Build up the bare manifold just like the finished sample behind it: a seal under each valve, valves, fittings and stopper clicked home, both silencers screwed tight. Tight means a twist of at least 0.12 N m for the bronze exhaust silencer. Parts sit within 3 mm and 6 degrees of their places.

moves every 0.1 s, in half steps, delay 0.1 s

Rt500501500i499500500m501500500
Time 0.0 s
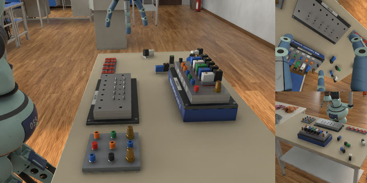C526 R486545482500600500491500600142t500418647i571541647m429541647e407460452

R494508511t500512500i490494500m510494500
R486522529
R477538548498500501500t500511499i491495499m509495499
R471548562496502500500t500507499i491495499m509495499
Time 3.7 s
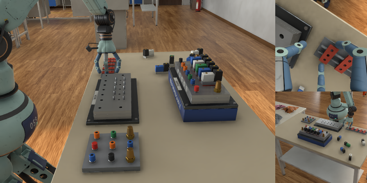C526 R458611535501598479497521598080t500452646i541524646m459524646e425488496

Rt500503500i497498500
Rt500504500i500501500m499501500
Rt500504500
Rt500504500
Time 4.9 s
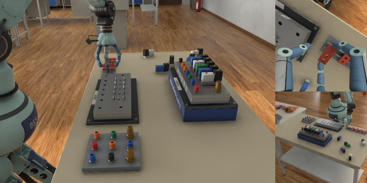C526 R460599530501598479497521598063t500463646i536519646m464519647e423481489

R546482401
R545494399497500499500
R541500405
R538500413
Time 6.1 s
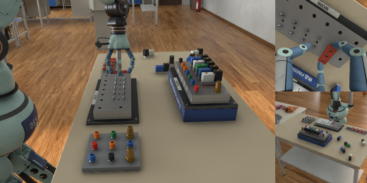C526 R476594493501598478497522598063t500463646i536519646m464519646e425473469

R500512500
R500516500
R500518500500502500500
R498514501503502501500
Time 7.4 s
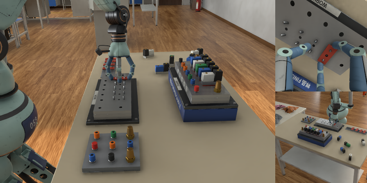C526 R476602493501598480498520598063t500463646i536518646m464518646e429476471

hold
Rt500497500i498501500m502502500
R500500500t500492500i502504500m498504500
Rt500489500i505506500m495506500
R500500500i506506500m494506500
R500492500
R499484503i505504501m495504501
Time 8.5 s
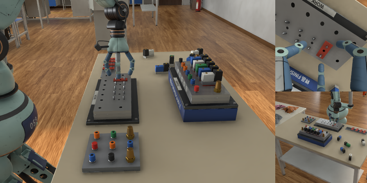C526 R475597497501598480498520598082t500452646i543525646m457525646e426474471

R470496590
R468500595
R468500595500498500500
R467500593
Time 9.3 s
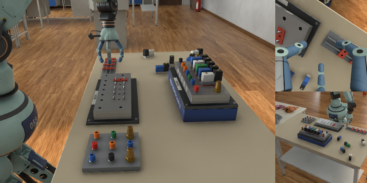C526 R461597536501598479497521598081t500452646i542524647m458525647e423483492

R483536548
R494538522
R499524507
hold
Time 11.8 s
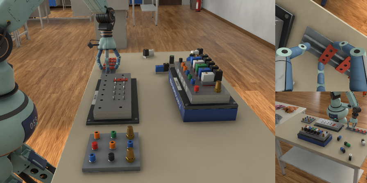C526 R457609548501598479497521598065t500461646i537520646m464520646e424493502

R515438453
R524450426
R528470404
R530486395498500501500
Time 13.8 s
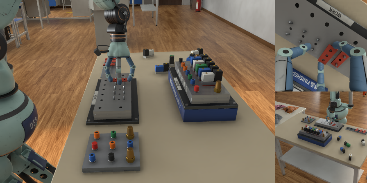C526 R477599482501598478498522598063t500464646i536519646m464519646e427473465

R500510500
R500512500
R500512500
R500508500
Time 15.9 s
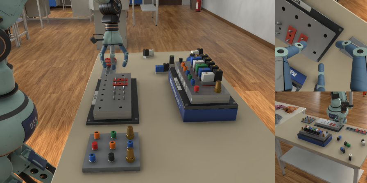C526 R467596518502598478497522598081t500452646i542524646m458524647e424477480

R471502609501498502500
R474502610
R473506608503498501500
R474514601
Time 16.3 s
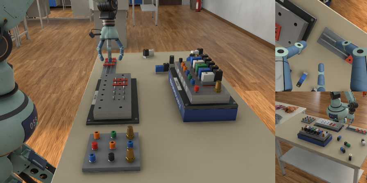C526 R461596542502598478496522597081t500452646i542524646m458524647e423484493

R478522593503500501500
R483536565
R491544532
R497528510
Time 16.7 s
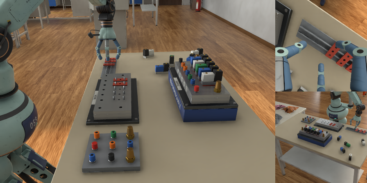C526 R456602559501598478495522598081t500452646i542524646m458524647e422495506

hold
R500500500
hold
R501502502
R502506510500502500500
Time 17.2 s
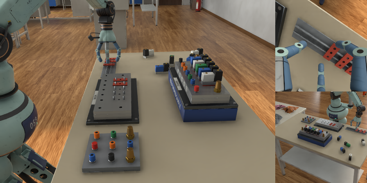C526 R456604560501598479495521598081t500452646i542524646m458524647e422497507

R502514521500504500500
R500518515
R500520506500502500500
R500524500
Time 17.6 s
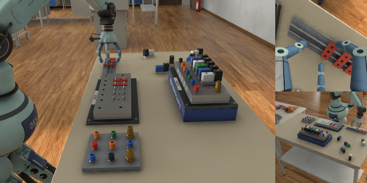C526 R457607563501598479497521598081t500452646i542524646m458524647e423500509

R499524498
R500514500
hold
hold
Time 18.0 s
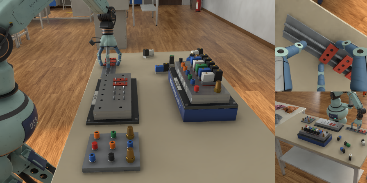C526 R456611563500598479498521598081t500452646i542524646m458524647e424503511

hold
R500502500t500511500i490494500m510494500
Rt500503500i496498500m504498500
R500502500t500503500i497498500m503498500
Rt500505500m501500500
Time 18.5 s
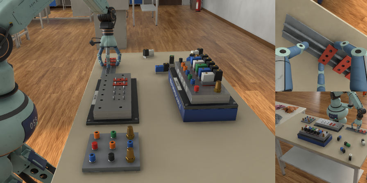C526 R457612563501598479498521598069t500458647i537521646m463521647e424503511

Rt500505500m501500500
Rt500505500
Rt500501500i497498500m503498500
R500496500t500501499i495498499m505497499
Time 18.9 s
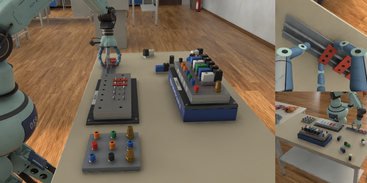C526 R457612563501598479498521598068t500461647i538521646m463522647e424503511

R500480500t500502499i494497499m506496499
R500460496t500503500m506497499
R505442476t500502500
R511434452
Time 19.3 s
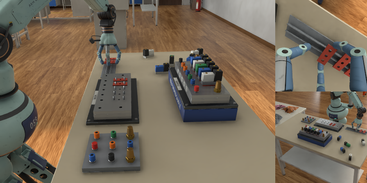C526 R457607562501598479498521598063t500464646i537520646m464519647e423500509

R517448426
R522468405
R523484393
R523494391
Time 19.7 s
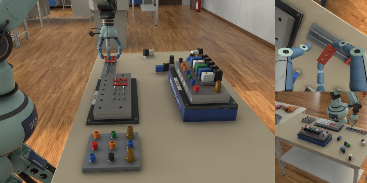C526 R460596547501598480498520598062t500465646i537519646m464519647e423487497

R524498391
R524500391498500501500
R523500391
R523498391
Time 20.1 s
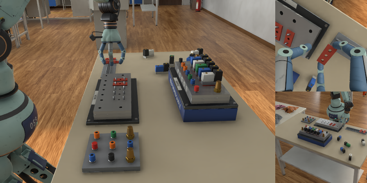C526 R465596523501598480497520598062t500465646i537519646m464519647e424478484

R525498392498500501500
R525500392
R524500391
R523500393
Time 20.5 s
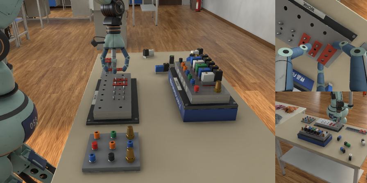C526 R471596499500598479497521598062t500465646i537519646m464519647e424473472

R522502400
R519506410
R516512433
R510516457
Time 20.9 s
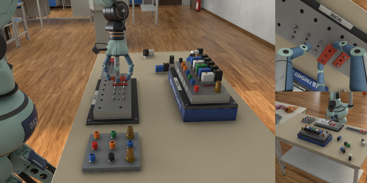C526 R476596477500598479497521598062t500465646i537519646m464519647e425471462

R504512479
hold
hold
hold
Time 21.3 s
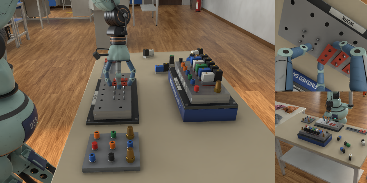C526 R477599471500598479497521598062t500465646i537519646m464519647e426471460

R500504504499500498500
R499510507
R500512504499500498500
R500512500
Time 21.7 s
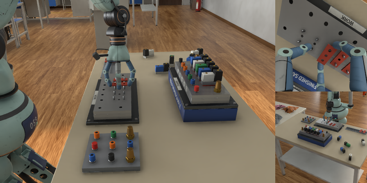C526 R477600471501598479497521598062t500465646i537519646m464519647e427472461

R500510500
R500508500
hold
hold
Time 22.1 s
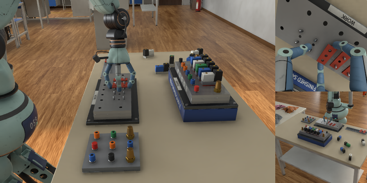C526 R477602472501598478498522598062t500465646i537519646m464518646e428473462

hold
R500500500
Rt500497500i497501500m502501499
Rt500491501i502503501m497504500
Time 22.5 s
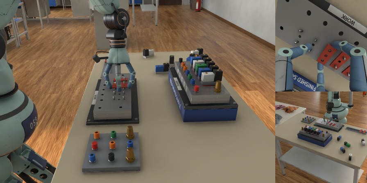C526 R477602472501598478498522598062t500465646i537519646m464518646e428473461

R500498500t500488501i505505501m494506500
R500492500m494506500
R500484504i505505500
R496476521t500498500i502502500
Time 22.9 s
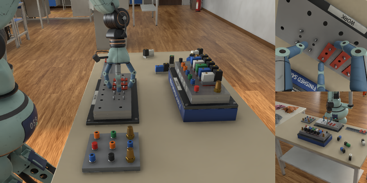C526 R477601471501598478498522598076t500454647i540523647m460523646e427472461

R491476542
R486482571
R480490593
R479498602
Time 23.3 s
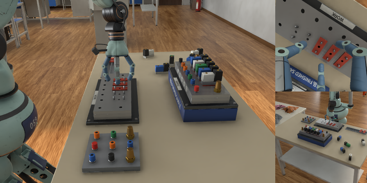C526 R475596481502598478498522598081t500452647i542525647m458525646e424471464

R479500606
R477500609501498502500
R477502607
R477502607
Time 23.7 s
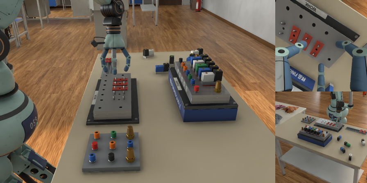C526 R470596504501597478497522597081t500452647i542525647m458525646e424474475

R479500606
R479500606
R477502609502498499500
R477502609
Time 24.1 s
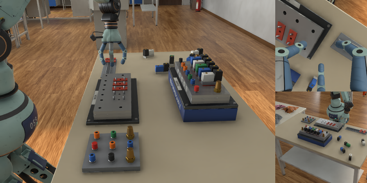C526 R465596528501597478497522597081t500452647i542525647m458525646e424481487

R479500608
R479502608503500501500
R479506606503498501500
R479514602
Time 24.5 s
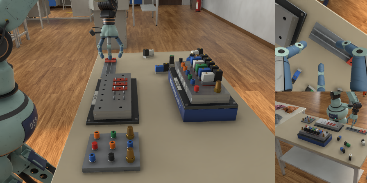C526 R460596552501598478496522597081t500452647i542525647m458525646e423490501

R480522593
R487536564
R494542533
R498528512
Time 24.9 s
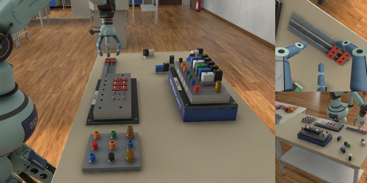C526 R456601571501598478495522597081t500452647i542525647m458525646e421504513

hold
hold
hold
R505506511500502500500
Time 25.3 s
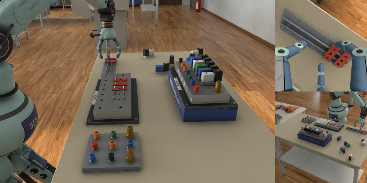C526 R456604572501598479495521598081t500452647i542525647m458525646e421506514

R506512521500506500500
R504518516
R502520506
R500522500
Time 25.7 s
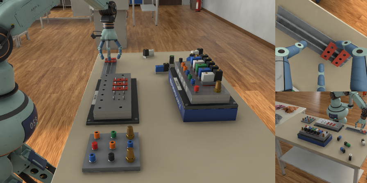C526 R456607575501598479497521598081t500452647i542525647m458525646e422511517

R500524500
R500516500
R500506500
hold
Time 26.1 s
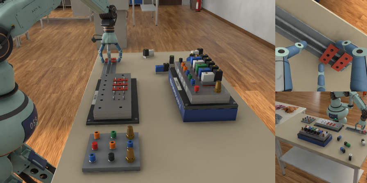C526 R457611575501598479498521598081t500452647i542525647m458525646e422513517

hold
Rt500511500i490494500m510494501
R500502500t500504499i496497499m504497500
Rt500504500i497498500m503498500
Rt500501500i499499500m501499500
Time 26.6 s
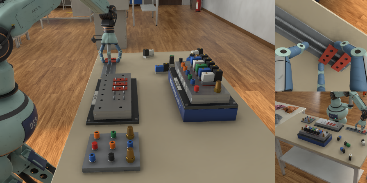C526 R457611575501598479497521598069t500458647i537521647m463521647e422513517

Rt500505499i495497499m505497499
Rt500505499
Ri495498499m505498499
R500496500
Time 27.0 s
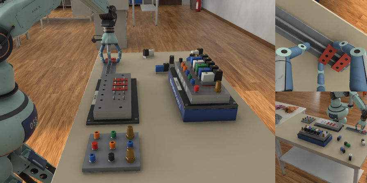C526 R457611575501598479497521598065t500461646i536520646m463520646e422513517

R500480500
R500460496
R504444477
R509436453
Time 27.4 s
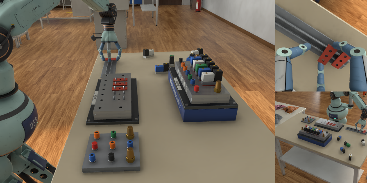C526 R457607575501598479497521598064t500463646i536519646m463520646e422510516

R513448426
R517468404
R520484395
R521494392
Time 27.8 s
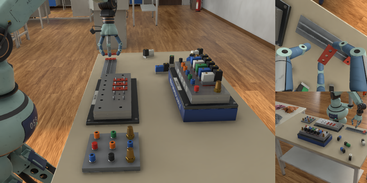C526 R459596560501598479497521598064t500463646i536519646m463520646e422494505

R519498388
R518500391
R518498391
R520498390
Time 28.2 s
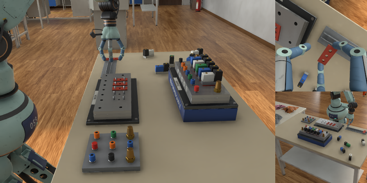C526 R464596536501598480497520598064t500463646i536519646m463520646e424483491

R520500390499500503500
R520500390
R519498393
R519498393
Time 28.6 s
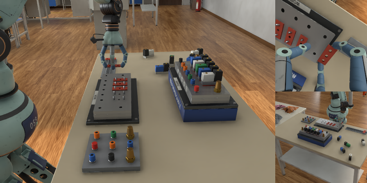C526 R468596512500598480497520598064t500463646i536519646m463520646e424476478

R518500391
R519500393
R521500392
R519500393
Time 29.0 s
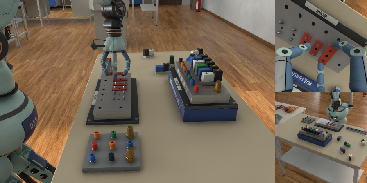C526 R472596487500598480497520598064t500463646i536519646m463520646e424471466

R517502400
R517506409
R512512435
R509516459
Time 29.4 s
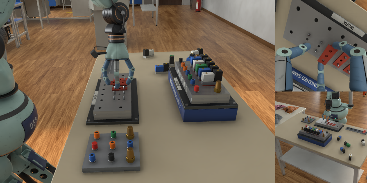C526 R476596465499598480497520598064t500463646i536519646m463520646e424469457

R505510481
hold
hold
hold
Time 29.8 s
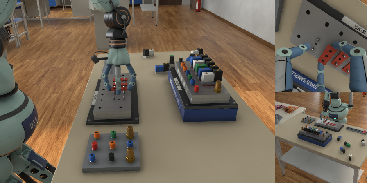C526 R478599460500598479497521598064t500463646i536519646m463520646e425470456

R500500500
hold
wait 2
R498504501499502498500
R496510502500504494500
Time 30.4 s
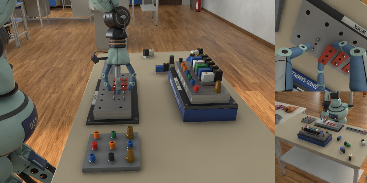C526 R477599460500598479497521598064t500463646i536519646m463520646e425470456

R496512502
R498510501
R500510500
R500510500
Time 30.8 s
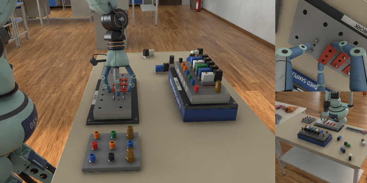C526 R477601460502598479500521598064t500463646i536519646m463520646e426470456

R500506500
hold
hold
hold
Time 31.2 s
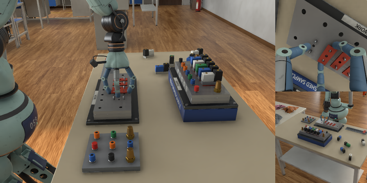C526 R477602460502598479500521598064t500463646i536519646m463520646e427471456

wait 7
R500500500t500498500i498501500m502500500
Rt500493501i503503501m498503501
R500498500t500490501i506505501m495504501
R500490500t500491501i506505501m495504500
R499484503t500495500i506505500
